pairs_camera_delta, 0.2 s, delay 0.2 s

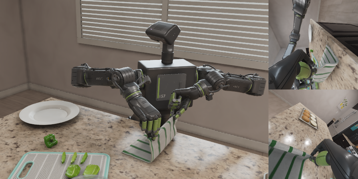R 57 159 947, 5 97 25, 71 14 -69, 0, tips 15 42 125, 16 57 126, 7 45 63, -10 43 56, -22 42 51. L 155 105 1097, -43 82 -38, 87 26 -42, 0, tips 12 -37 125, 16 -53 126, 7 -45 63, -10 -43 55, -22 -42 50. Camera 571, 3 -94 -34

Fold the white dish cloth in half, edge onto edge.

R: position x=-2 y=-1 z=+1 rotation rx=-0.1 ry=+0.1 rz=-0.1 thumb thumb_x=+5 thumb_y=+34 thumb_z=-19 index index_x=+8 index_y=-35 index_z=-19 middle middle_x=+0 middle_y=-1 middle_z=+0 ring ring_x=+0 ring_y=+0 ring_z=+0 little little_x=+0 little_y=+0 little_z=+0 | L: position x=-2 y=-2 z=+1 rotation rx=-0.1 ry=+0.0 rz=-0.3 grip=+1 thumb thumb_x=+5 thumb_y=-20 thumb_z=-7 index index_x=+4 index_y=+21 index_z=-8 middle middle_x=+0 middle_y=-1 middle_z=-1 ring ring_x=+0 ring_y=+0 ring_z=+0 little little_x=+0 little_y=+0 little_z=+1
